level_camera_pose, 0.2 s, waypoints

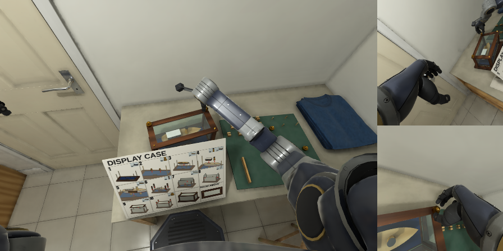R 78 590 496, 1 100 0, 32 0 95, 25, tips 15 27 124, 24 66 125, 7 67 125, -10 40 66, -21 40 59. L -457 317 209, 8 98 19, -36 21 -91, 66, tips 15 -6 125, 21 -87 125, 4 -87 125, -12 -88 122, -27 -89 109. Base. Head -9 56. Camera 1576, 0 83 55, 100 0 0
R520647374501600500532500595025t500500500i500500500m500500500r500500500l500500500 L386579302508598519464521409066t500500500i500500500m500500500r500500500l500500500 B500500500 E500500

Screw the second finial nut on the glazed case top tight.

R520648374500600500487500599025i500499500l500499501 Ll500499500
